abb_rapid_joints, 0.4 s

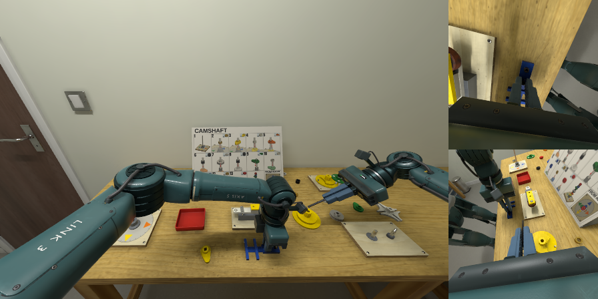R joints 59 70 -56 79 -46 86 -84, 460 -330 964, -1 82 -58, 100 0 -1, 4. L joints 86 -9 -100 76 -92 80 -4, 391 -135 847, 0 0 -100, -100 0 0, 9. Torso joints 355. Base. Camera 121 -1 1312, 89 -1 -46, -1 -100 0
T_ROB_R: MoveAbsJ [58.7,69.7,-56.0,79.4,-46.4,86.5,-84.2], vmax, fine, tool0;
T_ROB_R: g_MoveTo 4.4;
T_ROB_L: MoveAbsJ [86.2,-9.4,-99.7,76.4,-91.5,80.4,-3.6], vmax, fine, tool0;
T_ROB_L: g_MoveTo 8.9;
Set_torso [354.9];
Set_base [0.0,0.0,0.0];

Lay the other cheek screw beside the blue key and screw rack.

T_ROB_R: g_MoveTo 0.4;
T_ROB_L: g_MoveTo 19.9;
Set_base [-0.2,0.0,0.0];
